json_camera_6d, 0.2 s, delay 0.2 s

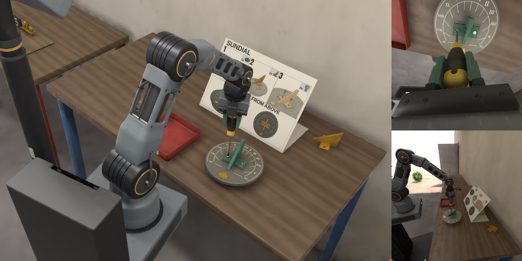R 121 -34 1418, -3 74 68, 97 19 -16, 31. Base. Camera 1982, 3 -74 -67
{"arm": {"position": [0.121, -0.034, 1.418], "rotation": [0.249, -0.650, 0.718, 0.968, 0.190, -0.164], "gripper": 0.031}, "base": [0.000, 0.000, 0.000]}

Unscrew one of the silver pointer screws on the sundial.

{"arm": {"position": [0.118, -0.032, 1.418], "rotation": [-0.667, -0.516, 0.538, 0.744, -0.433, 0.508], "gripper": 0.001}, "base": [0.000, 0.000, 0.000]}
